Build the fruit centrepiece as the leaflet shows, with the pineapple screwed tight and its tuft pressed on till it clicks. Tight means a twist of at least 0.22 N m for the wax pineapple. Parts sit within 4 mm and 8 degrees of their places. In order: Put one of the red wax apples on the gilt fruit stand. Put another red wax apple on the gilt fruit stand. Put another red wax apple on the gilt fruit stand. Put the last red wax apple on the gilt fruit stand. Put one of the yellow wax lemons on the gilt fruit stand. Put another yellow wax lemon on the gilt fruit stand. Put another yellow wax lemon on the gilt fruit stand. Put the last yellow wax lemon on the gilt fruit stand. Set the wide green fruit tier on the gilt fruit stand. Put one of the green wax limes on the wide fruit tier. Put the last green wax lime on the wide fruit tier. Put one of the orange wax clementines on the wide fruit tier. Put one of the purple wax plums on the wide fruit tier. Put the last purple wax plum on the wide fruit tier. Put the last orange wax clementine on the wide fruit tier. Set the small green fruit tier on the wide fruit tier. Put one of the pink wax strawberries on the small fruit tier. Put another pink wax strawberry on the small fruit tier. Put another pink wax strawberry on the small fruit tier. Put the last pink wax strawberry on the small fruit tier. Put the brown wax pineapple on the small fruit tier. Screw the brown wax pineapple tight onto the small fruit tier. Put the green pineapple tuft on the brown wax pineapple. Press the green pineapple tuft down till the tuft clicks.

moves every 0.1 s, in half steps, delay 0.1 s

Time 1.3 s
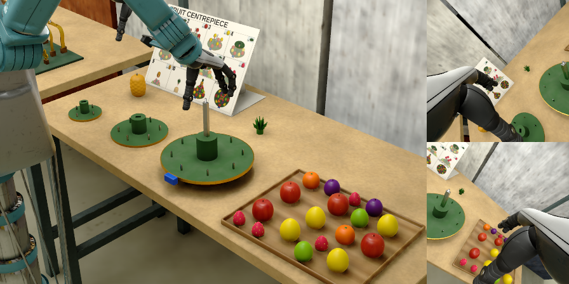C530 R494669583500600500578500563096t515488623i521606624m504606625e437568537 L445663675500600500422500438096t515512623i521394624m504394625e372624710

hold
B501496501
B505487505
B510475510
B515463514
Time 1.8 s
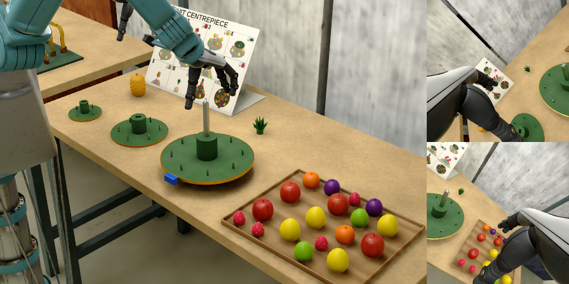C530 R496668582501600500577500563096t515488623i521606624m504606625e440568536 L447663675500600500423500437096t515512623i521394624m504394625e374624709

B519453517
B522446519
B524443521
B524443522
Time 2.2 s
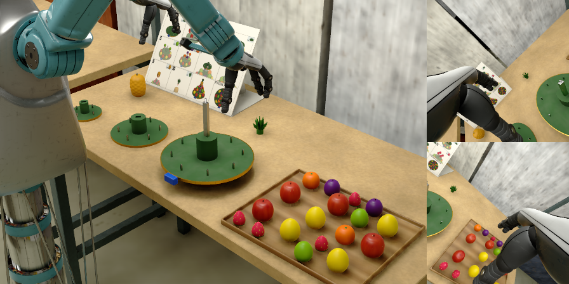C530 R518668579500600500574500567096t515488623i521606624m504606625e461568530 L463663668500600500426500433096t515512623i521394624m504394625e387624700

B522446521
B520451518
B516460515
B512470511
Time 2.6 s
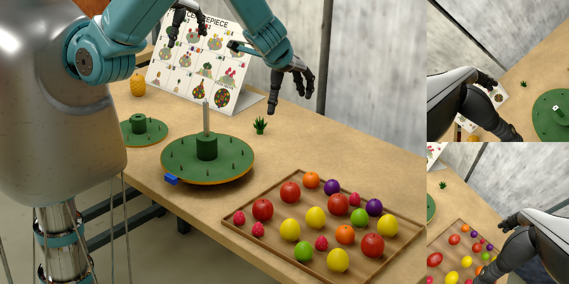C530 R541669577500600500570500572096t515488623i521606624m504606625e488568525 L482664663500600500430500428096t515512623i521394624m504394625e403624690

B507482507
hold
hold
hold
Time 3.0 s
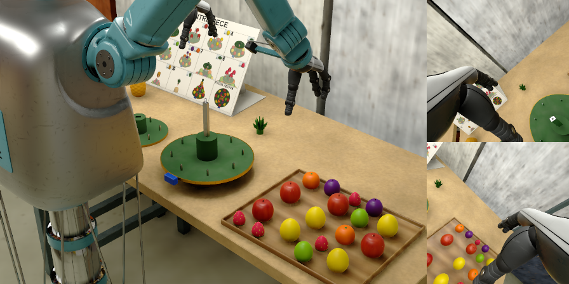C530 R547669577500600500569500573096t515488623i521606624m504606625e498568524 L486664662500600500431500427096t515512623i521394624m504394625e409624686

hold
hold
hold
hold
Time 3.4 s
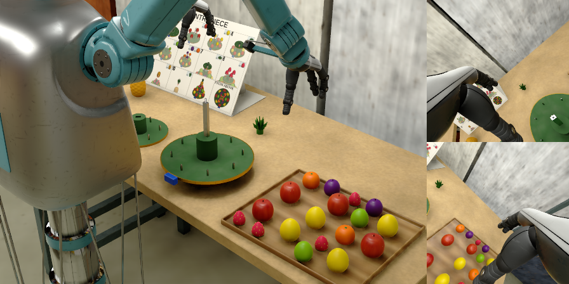C530 R547669577500600500569500573096t515488623i521606624m504606625e498568524 L486664662500600500431500427096t515512623i521394624m504394625e409624686

hold
hold
hold
R500502500 L500502500
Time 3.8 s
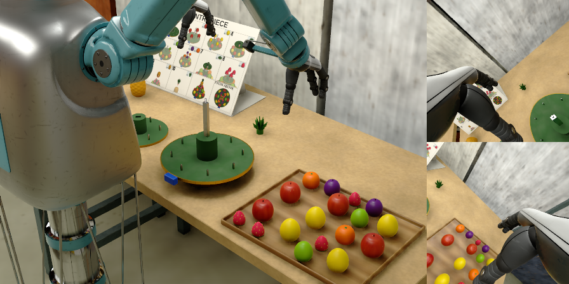C530 R547669577500600500569500573096t515488623i521606624m504606625e498568523 L486663662500600500431500427096t515512623i521394624m504394625e409624686

R500512500e500512500 L500512500e504538498
R500528500e500528502 L500528500e508574499
R500544502e502544498 L502546500e510596497
R502554502e511556487 L502554502e510600495
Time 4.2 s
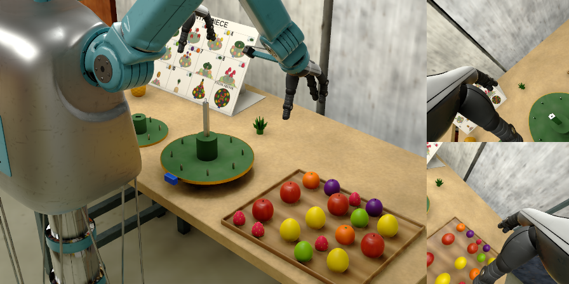C530 R547673577500600500569500573096t515488623i521606624m504606625e498571523 L486668662500600500431500427096t515512623i521394624m504394625e410631686

R500554500e513558481 L500554500e510594495
R500548498e509552487 L500548498e508582495
R498542500e505546492 L500542500e510574495
R500538500e500540500 L500538502e510570495
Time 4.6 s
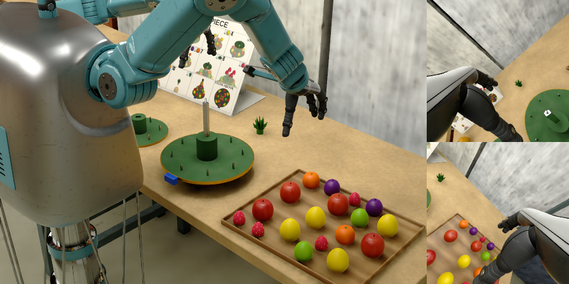C530 R547685577500600500569500573096t515488623i521606624m504606625e501585520 L486680662500600500431500427096t515512623i521394624m504394625e413655685

R500538500e498540500 L500538500e511572493
R500532500e491530511 L500534498e515574489
R500518500e487514517 L500518498e515562485
Re491502511 Le511534489
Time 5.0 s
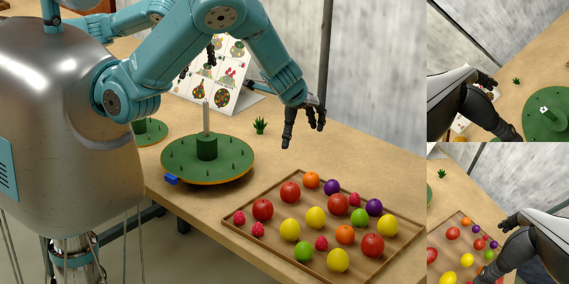C530 R547691577500600500569500573096t515488623i521606624m504606625e500590520 L486686662500600500431500427096t515512623i521394624m504394625e415666683

R498500500
hold
hold
L498502502
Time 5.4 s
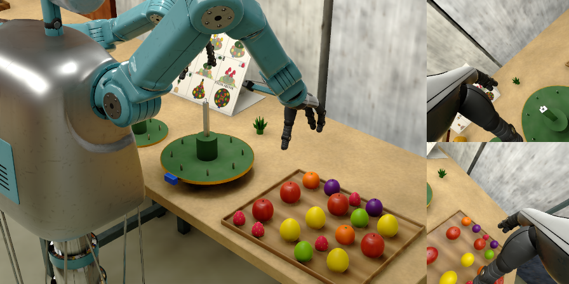C530 R547691577500600500569500573096t515488623i521606624m504606625e499591521 L486686662500600500431500427096t515512623i521394624m504394625e416670682

R496510504t500506501i500494501m500494500 L487504511500508500500e479494518
R492520505500498500500t500511501i500489501m500488500 L474504522500516500500e457486537
R485530507t500508501i500491501m500488500 L462504531500524500500e434478551
R483536511500496500500t500506500i500495500m500495500 L455506539500528500500e420484550
